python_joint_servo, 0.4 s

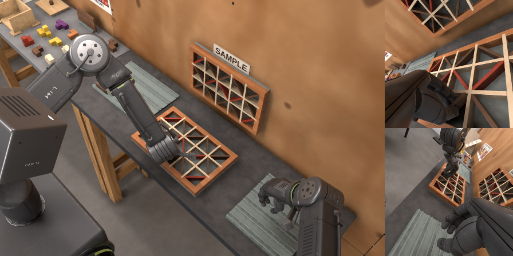R joints 96 64 -97 95 123 -65 -56, 500 -253 130, 0 0 -100, 17 99 0, 14, tips 13 26 104, 20 53 105, 5 53 105, -9 33 55, -17 33 50. L joints 112 10 -133 112 73 -78 145, 475 92 30, 0 4 -100, -72 -69 -3, 1, tips 13 -32 104, 20 -46 105, 5 -46 105, -8 -36 47, -18 -35 43. Torso joints 702. Base. Camera 41 -435 995, 45 45 -78, 71 -70 0
right.servo_j([1.677, 1.125, -1.691, 1.667, 2.141, -1.142, -0.986])
right.gripper.move(0.014)
right.move_thumb(0.013, 0.026, 0.104)
right.move_index(0.020, 0.053, 0.105)
right.move_middle(0.005, 0.053, 0.105)
right.move_ring(-0.009, 0.033, 0.055)
right.move_little(-0.017, 0.033, 0.050)
left.servo_j([1.958, 0.183, -2.322, 1.953, 1.270, -1.365, 2.536])
left.gripper.move(0.001)
left.move_thumb(0.013, -0.032, 0.104)
left.move_index(0.020, -0.046, 0.105)
left.move_middle(0.005, -0.046, 0.105)
left.move_ring(-0.008, -0.036, 0.047)
left.move_little(-0.018, -0.035, 0.043)
torso.move(0.702)
base.move(0.000, 0.000, 0.000)

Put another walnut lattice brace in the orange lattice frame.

right.move_index(0.019, 0.052, 0.105)
right.move_little(-0.018, 0.033, 0.050)
left.servo_j([1.944, 0.178, -2.328, 1.948, 1.258, -1.362, 2.546])
left.gripper.move(0.000)
left.move_thumb(0.015, -0.045, 0.100)
left.move_index(0.019, -0.040, 0.103)
left.move_middle(0.005, -0.038, 0.102)
